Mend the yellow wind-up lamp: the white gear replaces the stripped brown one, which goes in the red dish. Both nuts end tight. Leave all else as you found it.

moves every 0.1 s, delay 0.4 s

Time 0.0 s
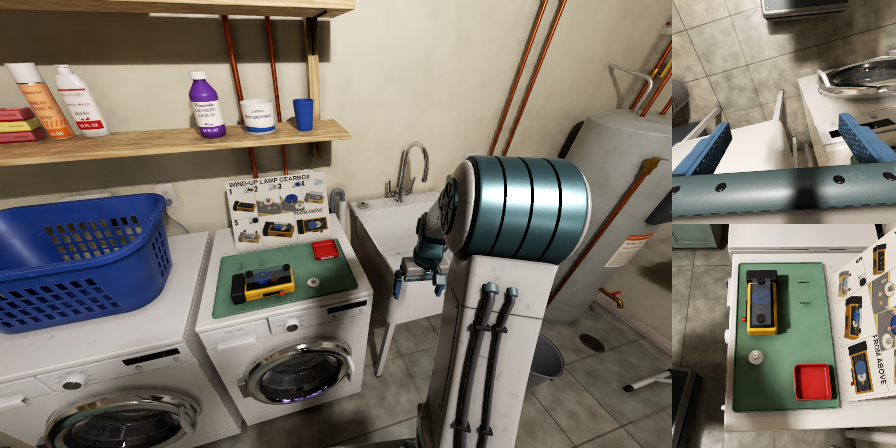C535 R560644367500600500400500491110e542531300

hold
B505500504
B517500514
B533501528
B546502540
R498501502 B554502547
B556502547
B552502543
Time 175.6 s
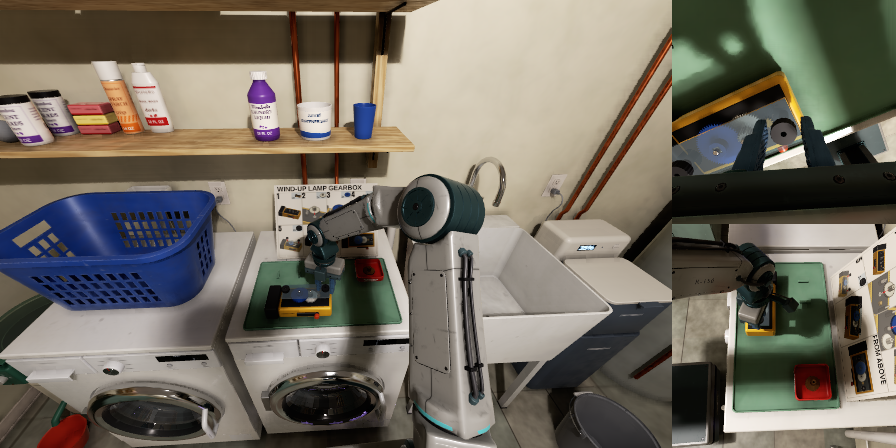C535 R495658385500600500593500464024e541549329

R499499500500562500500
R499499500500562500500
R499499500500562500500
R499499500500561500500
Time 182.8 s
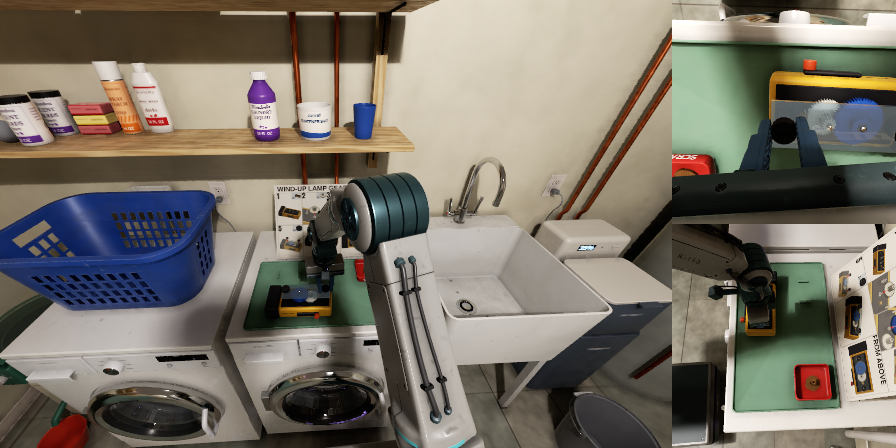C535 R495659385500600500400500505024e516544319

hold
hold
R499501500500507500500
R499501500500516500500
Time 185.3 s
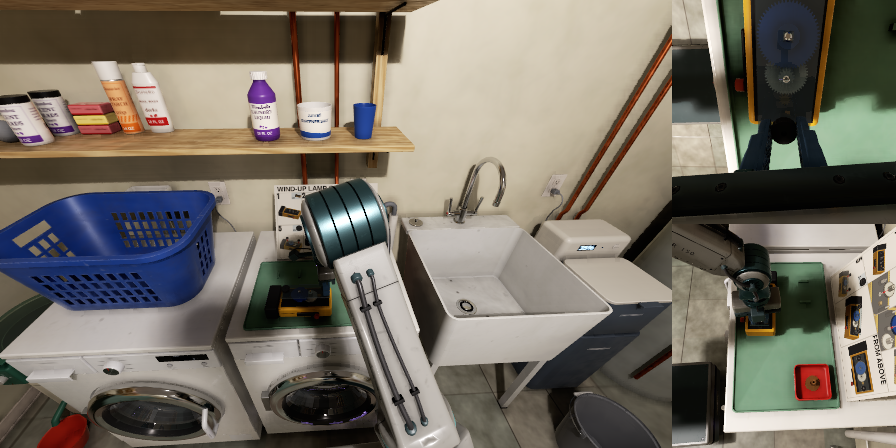C535 R495659385500600500484500599024e506545316

R498501500500513500500
hold
hold
R498501500500506501500
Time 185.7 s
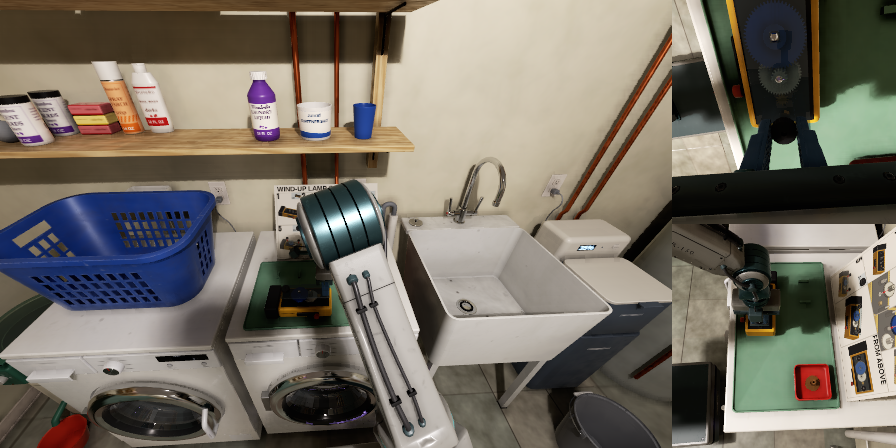C535 R495659385500600500502500600024e504546315

R498501500500510501500
R498501500500512500500
R498501500500511500500
R498501500500508500500
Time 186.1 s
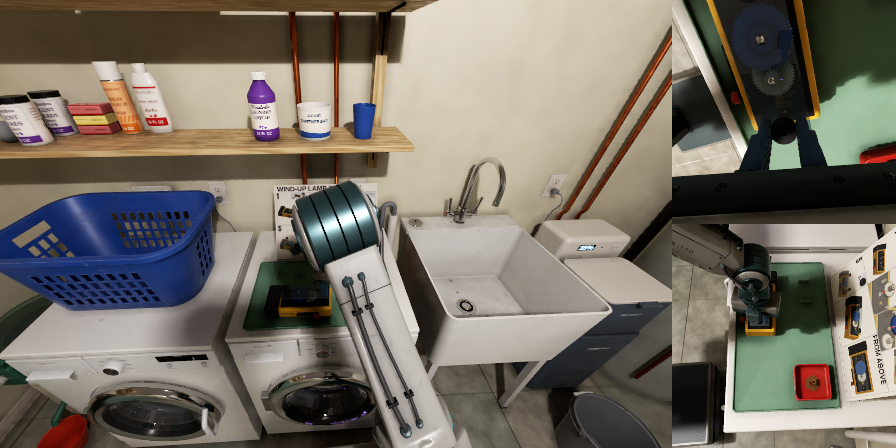C535 R495659385500600500513500599024e503546315

hold
hold
R500500500500500500500
hold
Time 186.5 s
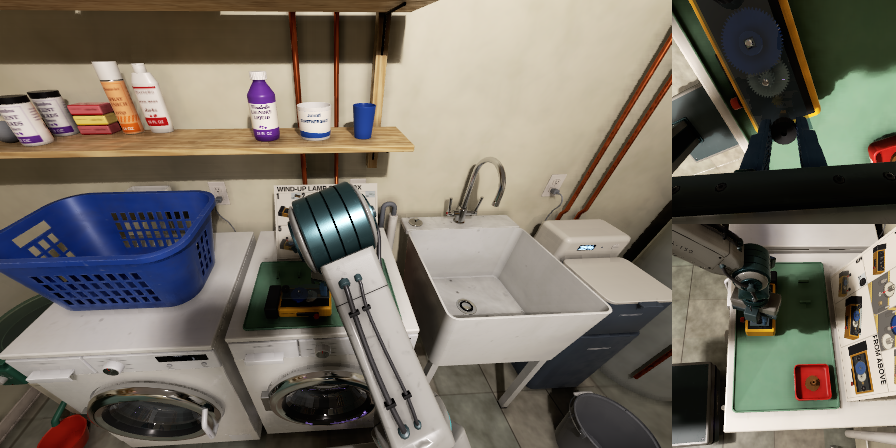C535 R495659385500600500526500596024e502546315

hold
hold
R499500500500500500540
R499500500500500500540
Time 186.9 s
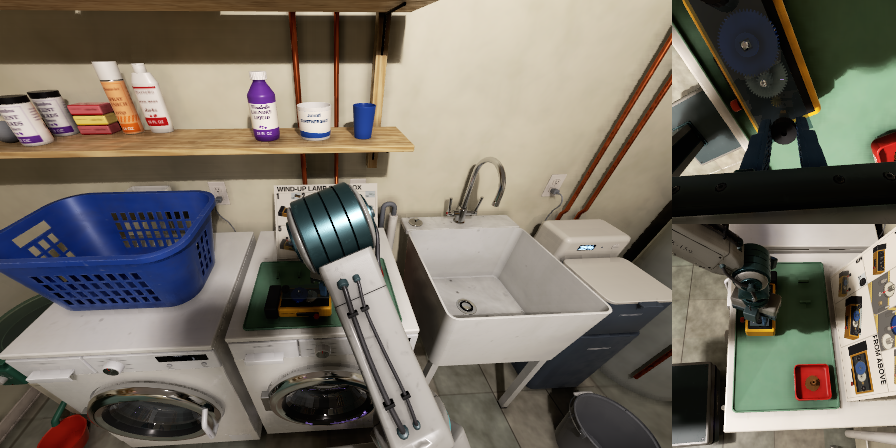C535 R495659384500600500529500596024e502546315

R498500500500500500540
R499500500501500500540
R500500500501500501534
hold
hold
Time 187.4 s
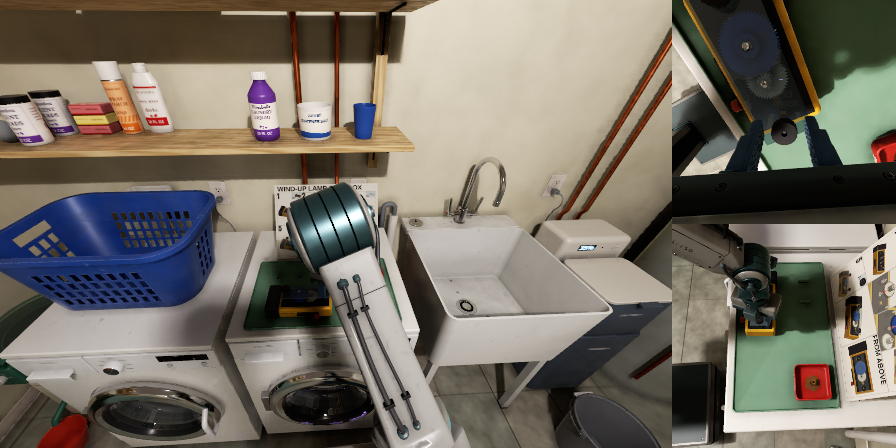C535 R495659384501600500529500596066e502546315

R500499500
R500496499
R500492500
R500489500
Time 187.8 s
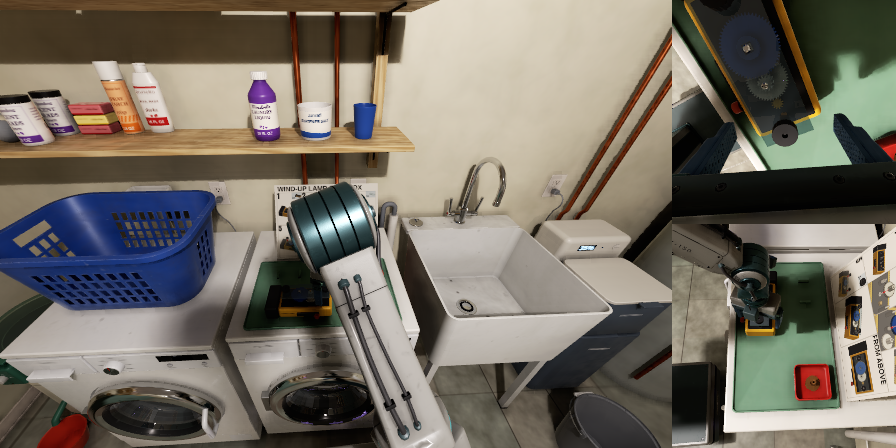C535 R494659385500600501529500596099e502546314

R499483498
R498476495
R496467491
R493459487
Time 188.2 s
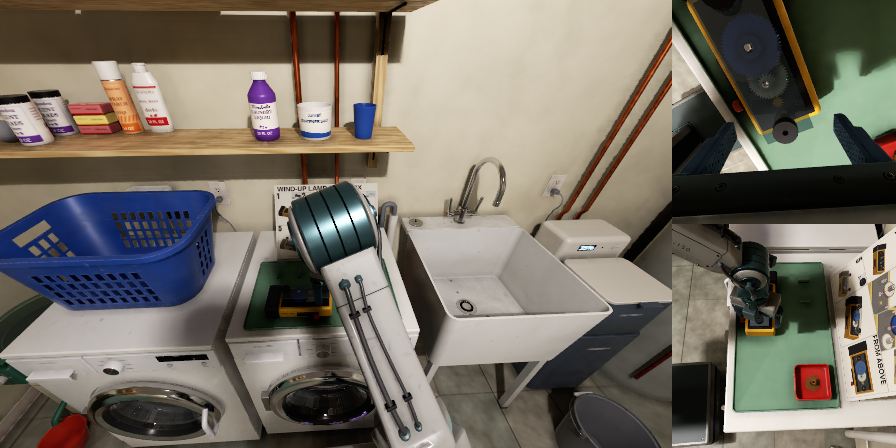C535 R494657384500600500529500596099e502545314

R493457486
R493461487
R495471490
R496481493
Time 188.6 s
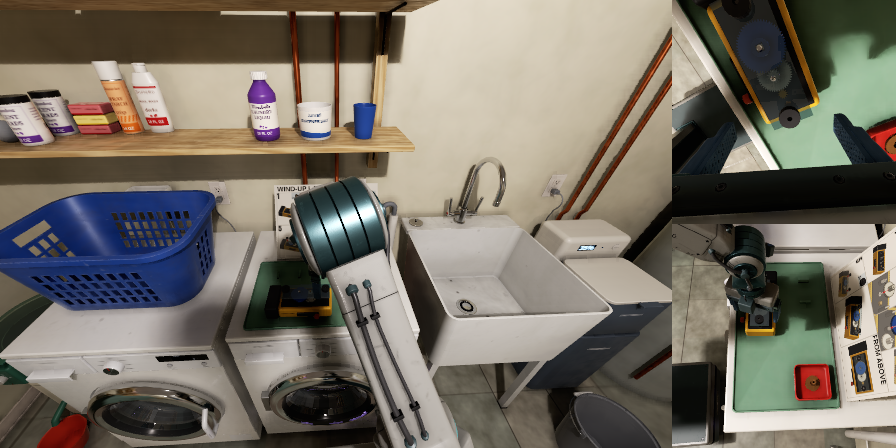C535 R493647382500600501529500596099e504541308

R498490496
hold
R500500500
hold
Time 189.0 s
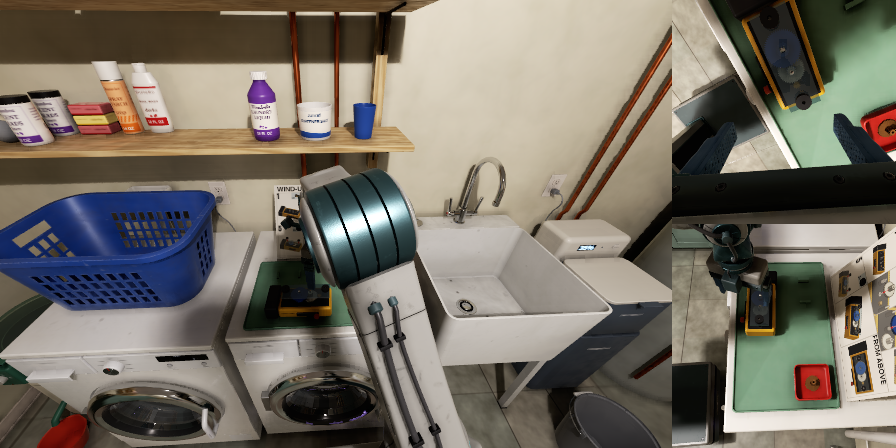C535 R491631377500600501529499596099e508535299

hold
hold
hold
hold
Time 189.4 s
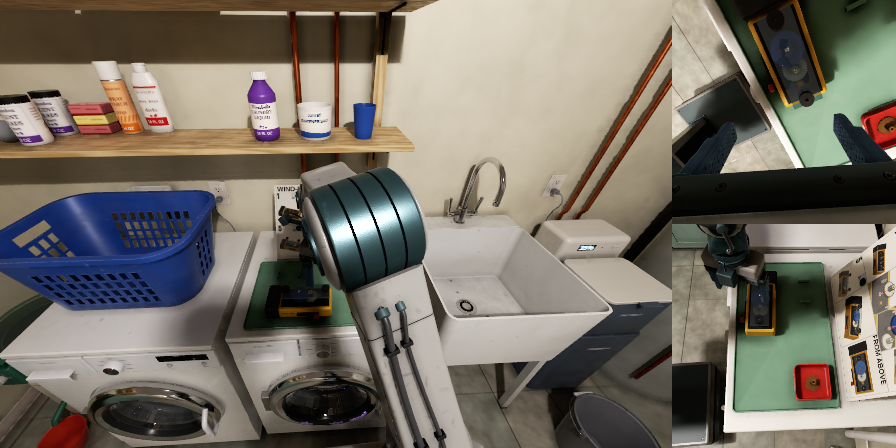C535 R490629376500600501529499596099e509534297

hold
hold
hold
hold
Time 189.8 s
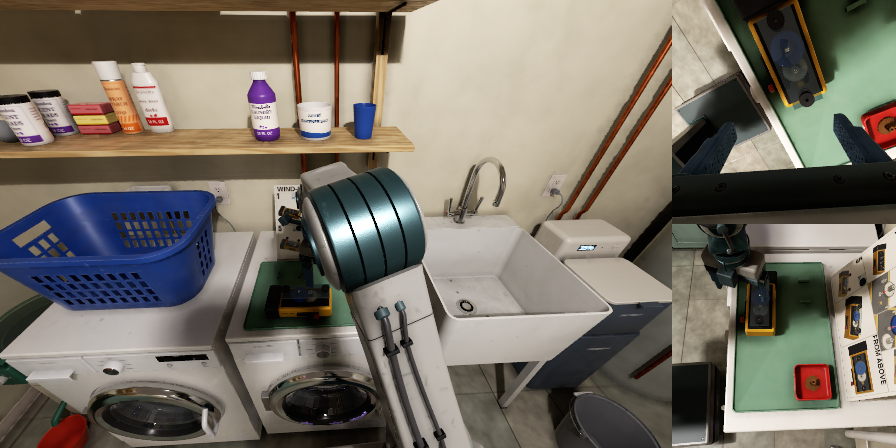C535 R490629376500600501529500596099e509534297

hold
hold
hold
hold
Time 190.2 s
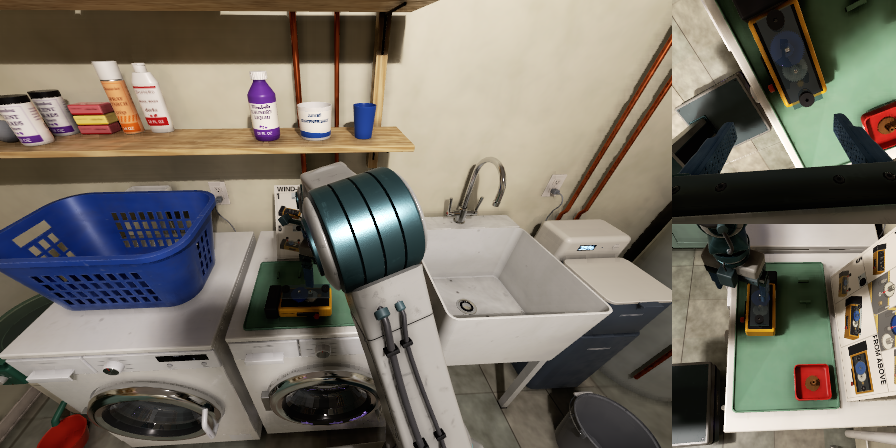C535 R490629376500600501529500596099e509534297

done
